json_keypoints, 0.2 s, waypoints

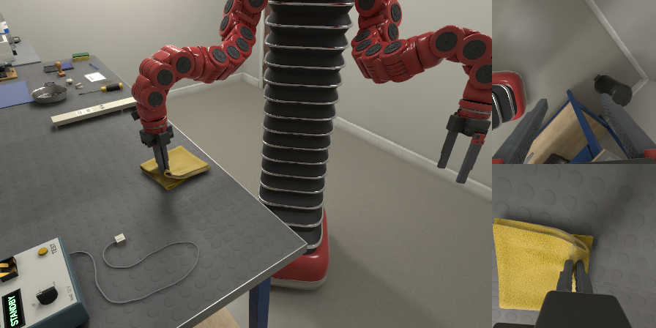R 534 -394 948, 0 1 -100, 81 -59 -1, 4. L 543 370 1033, 24 -7 -97, 97 7 23, 80. Camera 1235 -34 1496, -80 -13 -58, -16 99 0
{"right": {"points": [534.3, -395.1, 1068.0, 524.2, -386.7, 948.1, 543.9, -401.1, 947.9]}, "left": {"points": [514.3, 378.0, 1149.2, 591.0, 373.7, 1044.4, 494.0, 366.3, 1021.3]}}

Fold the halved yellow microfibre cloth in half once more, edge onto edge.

{"right": {"points": [535.2, -394.0, 1064.8, 525.6, -386.3, 944.9, 544.2, -400.0, 944.8]}, "left": {"points": [514.2, 378.4, 1149.1, 591.1, 374.1, 1044.3, 494.0, 366.7, 1021.2]}}
